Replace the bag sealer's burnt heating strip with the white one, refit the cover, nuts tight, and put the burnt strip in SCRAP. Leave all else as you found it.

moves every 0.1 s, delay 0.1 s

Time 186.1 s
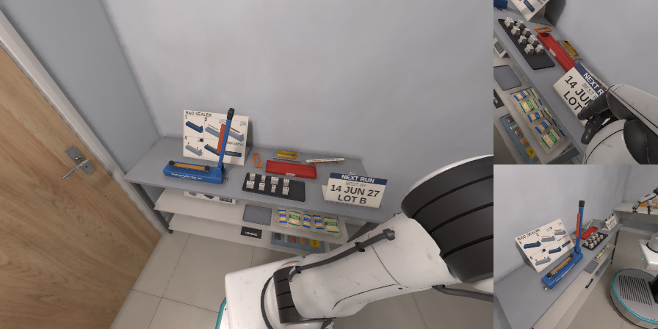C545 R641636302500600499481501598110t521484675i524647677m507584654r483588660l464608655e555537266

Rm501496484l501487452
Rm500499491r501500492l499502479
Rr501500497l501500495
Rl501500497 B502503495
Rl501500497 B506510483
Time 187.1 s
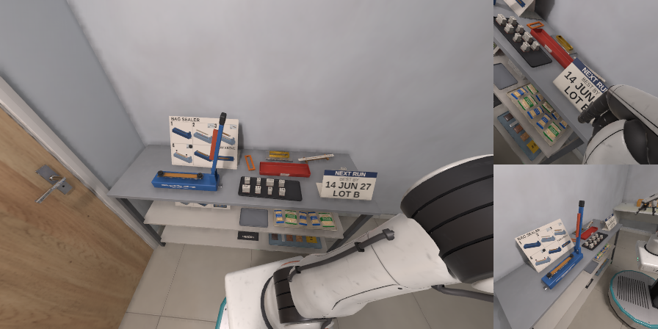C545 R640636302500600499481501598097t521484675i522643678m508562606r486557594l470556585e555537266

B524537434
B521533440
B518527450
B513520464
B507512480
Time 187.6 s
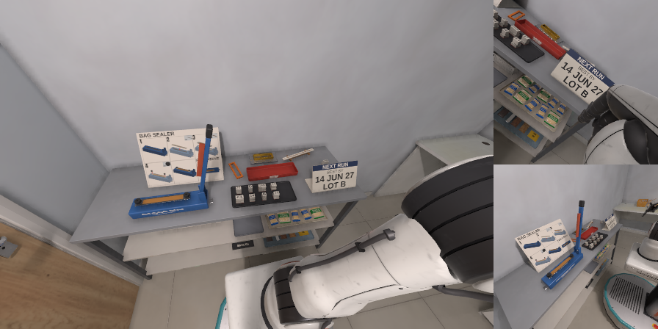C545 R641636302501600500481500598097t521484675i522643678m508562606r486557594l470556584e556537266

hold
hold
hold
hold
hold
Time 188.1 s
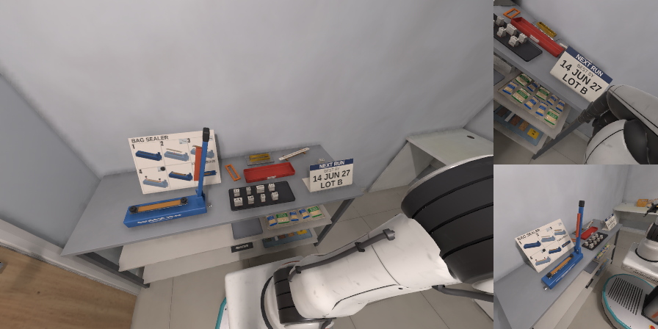C545 R641637302500600499481501598097t521484675i522643678m508562606r486557594l470556584e555537266

R489501508
R478503516
R468503524
R461503529
R457504532
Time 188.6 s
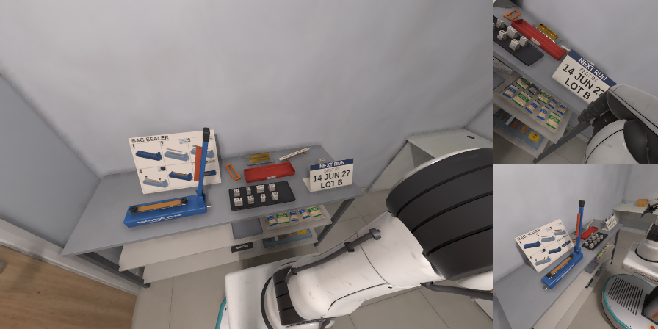C545 R633638308500600499481501598097t521484675i522643678m508562606r486557594l470556584e548536267

R455506533t500503501i500502500
R455506532i500499500m500500499
R455506531t500510503i500491503m500500497r500501498l500500498
R455506531t500503501i500499501m501500500r499500500l500499500
R455506531t500505501i500495501m501500500
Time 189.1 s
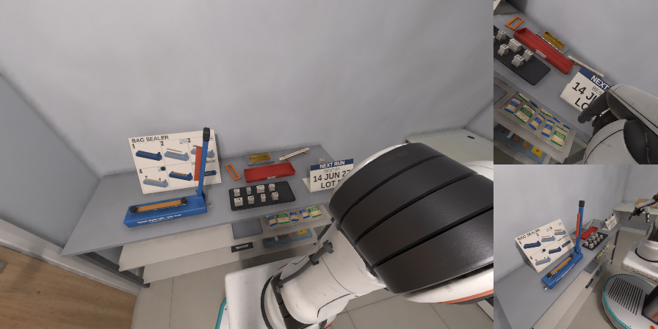C545 R607642328501600498481502598088t522491677i522639679m509562604r486557593l470556583e529534264

R456506530t500513503i500487502m500500497r500500498l500500498
R455506530t500502499i500498499m499500501r500500501l500500501
R455506530t500499498
R455505529t500495498i500504498r500500502
R455506528t499502499
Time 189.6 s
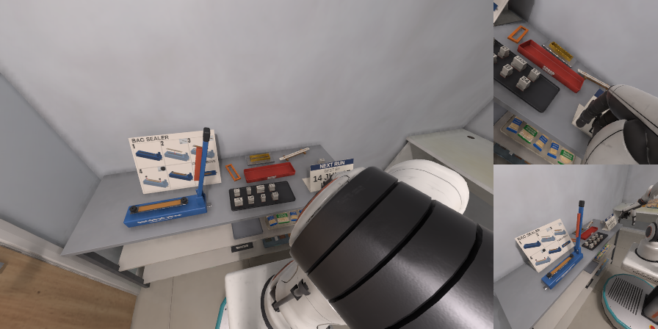C545 R585645343501600498481503598081t522496677i522635678m508562605r486557594l469555585e522534258

R454506527t500509501i500490501m500500498r500501498l501501498
R453506526t500524502i500477502m501500495r500500496l501501496
R451506524t500502500i499497500m501500500r500500501l501500500
R450506521t500499499m500500502r500500502
R449506518t500498499i500502499m500500501r500500501l500500501
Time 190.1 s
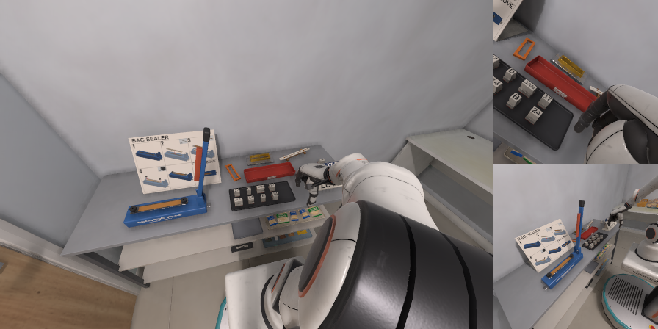C545 R560649358501600497481503598058t521511678i522619680m509562603r486557592l470556582e522535251

R449506517t500497499i500502499m500500501r500500501l500500501
R449506516t500503499i500498499
R448507513t500503500i500498500m500500501r500501500l501500500
R448506509t501515500i501486500m500500497r500501496l500501497
R450506505t500504500i500497500m499500500r500500499l500500499
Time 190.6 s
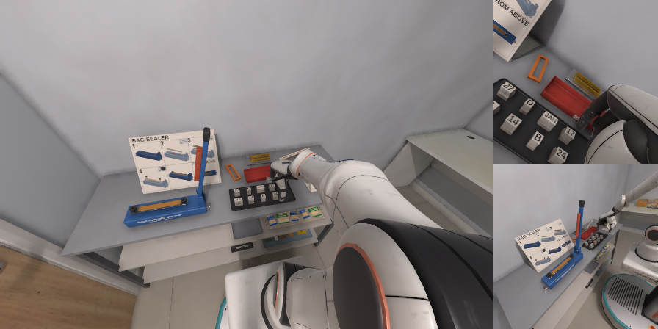C545 R529654368502600498481502598063t522508677i521623678m509562605r486557594l470555585e529535250

R452507503t500509500i500491500m500500499r500500499
R456507501t499499500i499502500m500500502r500500502l500499502
R461506499i500501500
R464507497
R473505498
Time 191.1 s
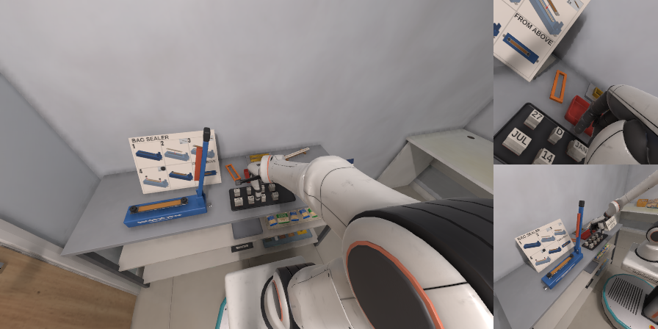C545 R508657369502600499481502598053t521516677i521617678m509562605r486557593l469555585e532534254

R487502499
hold
hold
R497500499
R487501495t500502500i500498500
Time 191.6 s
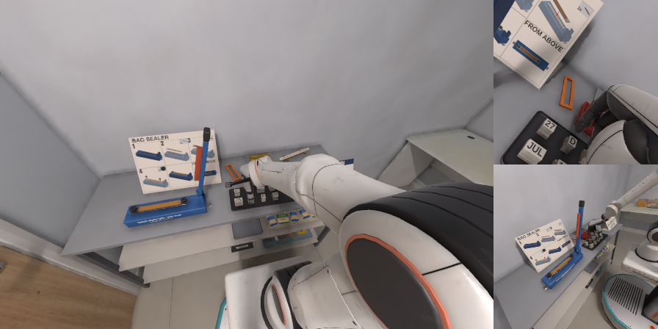C545 R501659369501600499481501598054t521515677i521618678m509562605r486557594l469555585e532534256

R475503492t501510500i501490500m500500497r500500498l501501498
R469504490t500503500i500497500m500501500r500499500l501500500
R464504485t501514499i501486499m500500498r500500498l501501498
R460504480t499499500i499500500m500500502r500500501l500500501
R459503473t500501500i500498500m500500501
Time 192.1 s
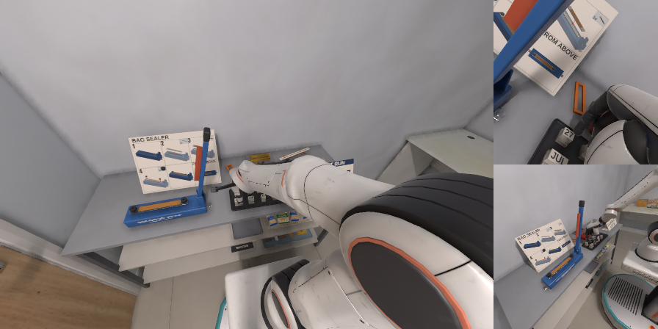C545 R488660364501600499481501598043t522522677i522611678m509562604r486557593l470555584e533534258

R461503467t499499500i499502500
R464503461
R468504457t500501500
R466501456t500502500i500499500
R463497459t501509499i501492499m500500498r500500499l501500498
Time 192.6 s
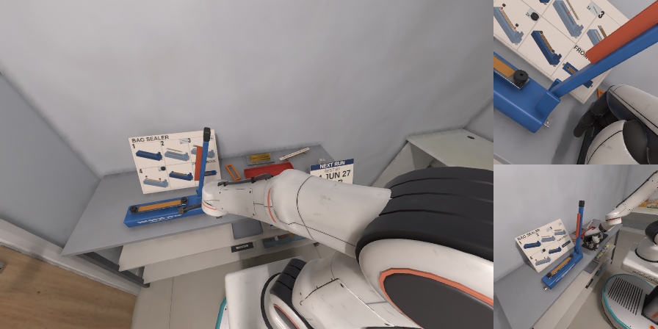C545 R466662346501600501481499598040t521524677i521609678m509562605r486557593l470556585e537534259

R460492465t500503500i500498500m500499500r500500501l501500500
R457488471t500503500i500496500m500500501r500500501
R455483480t500503501i500498501l500500501
R454479488497499500500t500504500i500496500
R453476496t500504500i500496500
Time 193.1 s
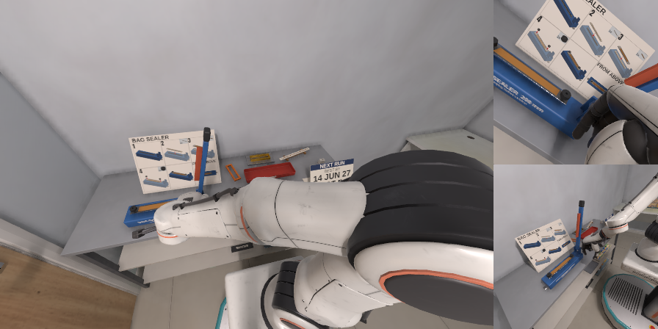C545 R443656329501600501481499598031t521530677i522604678m509562605r486557594l470556585e533534264

R454476502t500507499i500493499m500500498r500500498l500500499
R454475506t501515497i501485497m500499495r500500496l501500496
R455476510t500501500i500499500m500500501r499500500l501500500
R456477513t499494501i499504501m500500502l500500502
R456478515t499491502r500500502
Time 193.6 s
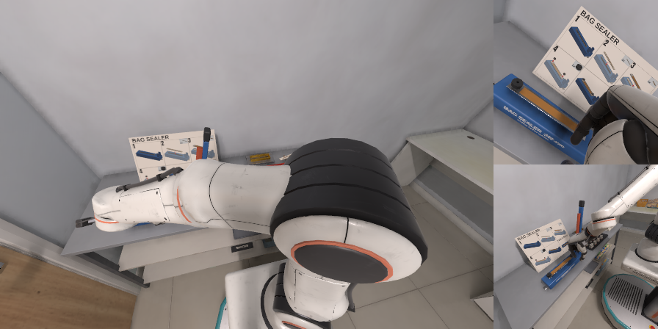C545 R415642331502600499481501598016t522540675i522595677m509561604r486557592l470555583e513536270

R456478517r500500501l500500501
R456478518
R457478519
R456478519
R456480519
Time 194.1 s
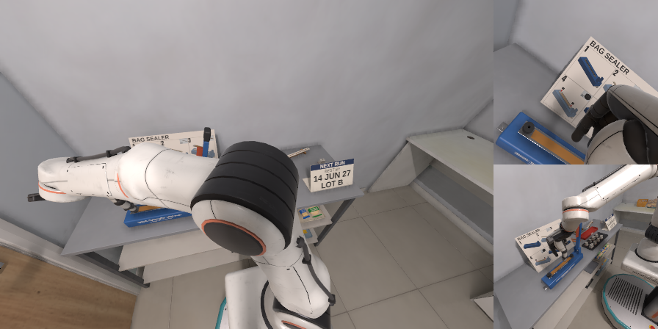C545 R392631340502600498481502598025t521534677i522599678m509562605r486557594l470555585e498541276

R458483519
R468492515
R482505509
R494509503
R500504500
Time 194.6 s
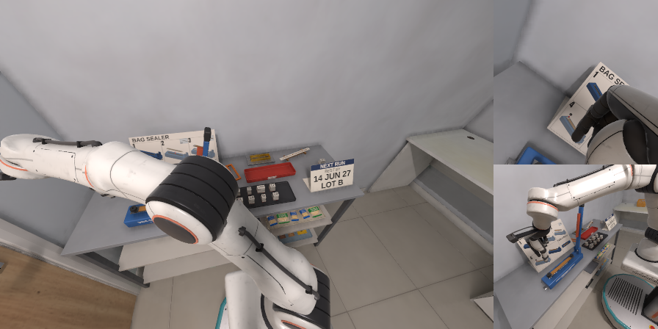C545 R373626348502600498481502598025t521534677i522599678m509562605r486557594l470555585e481552283

R501499499
hold
hold
hold
hold
R503498499
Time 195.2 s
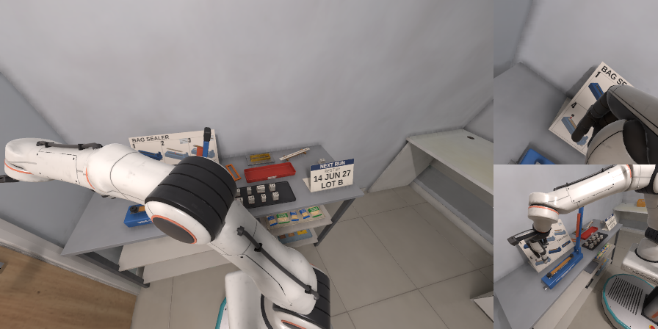C545 R372627349501600499481501598025t521534677i522599678m509562605r486557594l470555585e481552283

hold
hold
hold
hold
R501503500e499505500
R501510500e499513500
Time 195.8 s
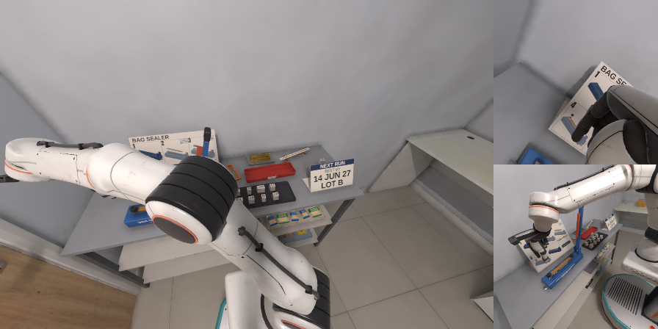C545 R373627349501600499481501598025t521534677i522599678m509562605r486557594l470555585e481551282

R501518500e499519500
R501523499e499521500
R501524499e499521500
R501521500e499520500
R501518500e500519500
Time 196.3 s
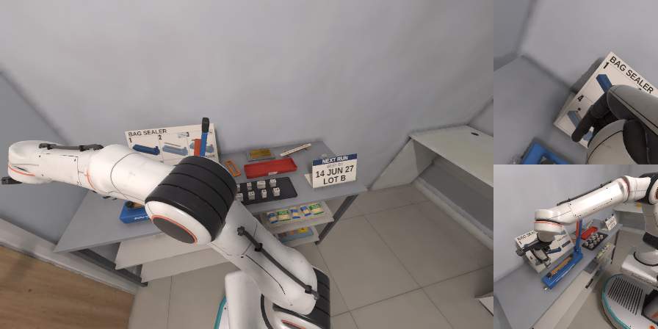C545 R373629349501600499481501598025t521534677i522599678m509562605r486557594l470555585e481550283

R502517499e500519500
R502518499e500520500
R501517500e499521500
R501518500e499521500
R501517499e499520500
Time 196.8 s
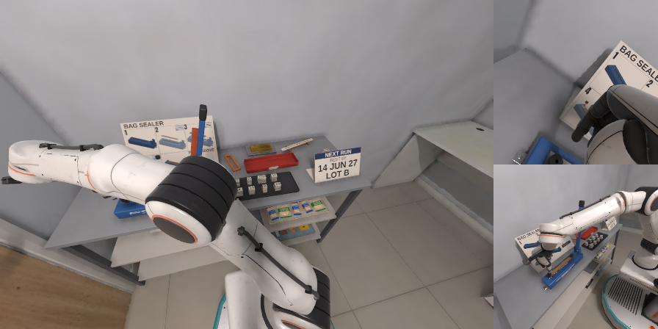C545 R373629349501600499481501598025t521534677i522599678m509562605r486557594l470555585e481550283

R501513499e500520500
Re500512500
hold
hold
hold
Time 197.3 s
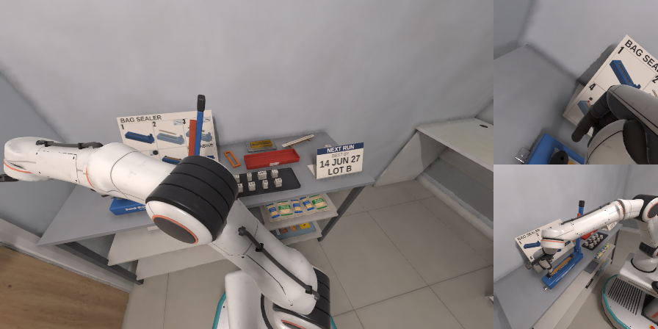C545 R373626349501600499481501598025t521534677i521599678m509562605r486557594l470555585e481551282

hold
R501506499
R501512499500499500500t500503500i500498500
R501515498t500505499r500500499l501500499
R501513499t501510498i501493499m500500497r500501496l501501497
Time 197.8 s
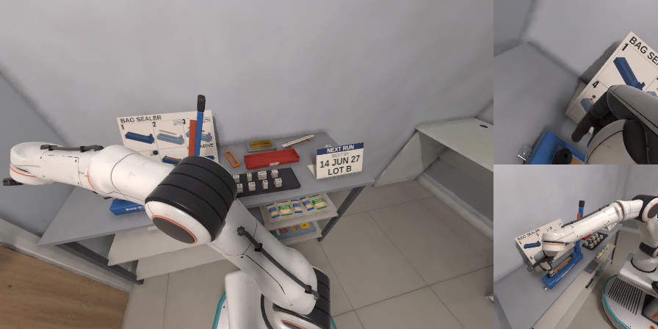C545 R373631348501600499480501598024t521535677i522598678m509562605r486557594l470555585e481551283

R500510499t500503500i500496500m500500501r501500500l501500500
R501508499t500503499i500496499m500501500r500500501l500499500
R503505495t500497501i499501501m500500502l500499502
R502501490t500503499i500497499m499500500r499500500l500501500
R493498485t501509498i501490498m500500496r500500496l501501497
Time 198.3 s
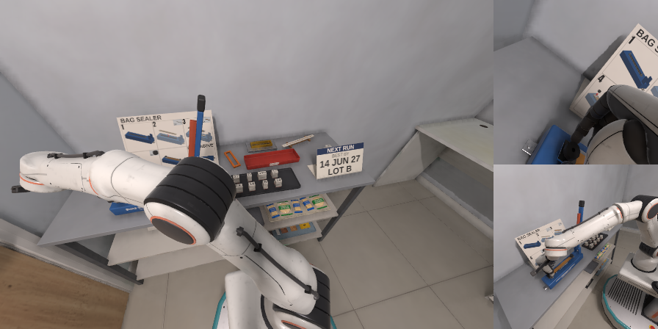C545 R373636347501600499480501598017t521540676i522595678m509562605r486557593l470555584e480552282

R484500485t500499501i500497500m500500501r500500501l501500500
R483501507500500500500i500495499r500500501l500499501
R490501530i499498500
R506499526l500500501
R521497507t500499500i500501500
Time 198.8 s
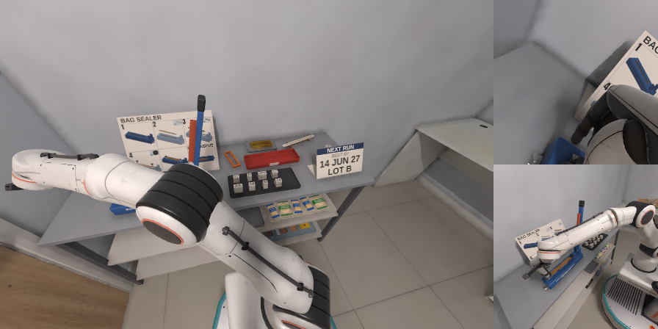C545 R367636351501600499480501598017t523539677i521594678m509561605r486557593l469555584e475557284

R527496505
R528497510t489497500
R524499492t488499499
R514500471t489507498
R495499475t497503499
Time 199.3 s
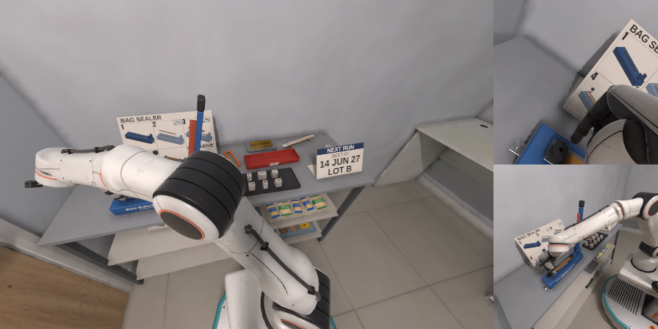C545 R378635349500600499480501598020t522537677i522594678m509562606r486557594l470555585e484550283

R481499494t500501500
R475500494i501496500
R477500488t503500500i501494499
R483499507i501492499
R491499530t501500500
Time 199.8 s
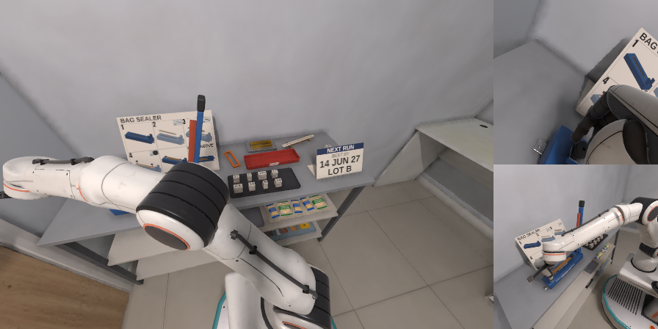C545 R368635343501600499480501598019t521539676i522595678m509561606r486557594l470555585e478553281

R508499525i500499500
R522498506i500502500
R527498504i499502500
R525499510t495501500
R520499492t495504500
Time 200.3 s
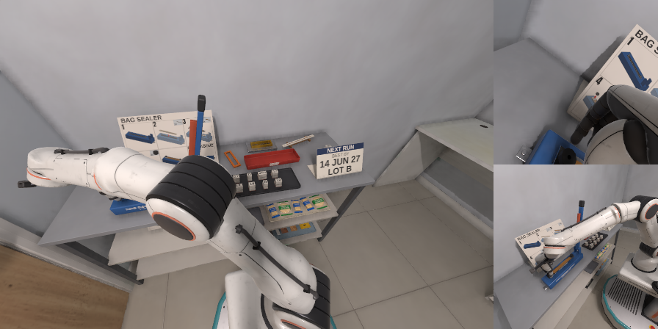C545 R376635353501600499480501598022t523534677i521594678m509562606r486557594l470555585e482551284

R512498470t497506499
R496498475t500502500
R481500494t501500500
R474501495
R476501489i501493499
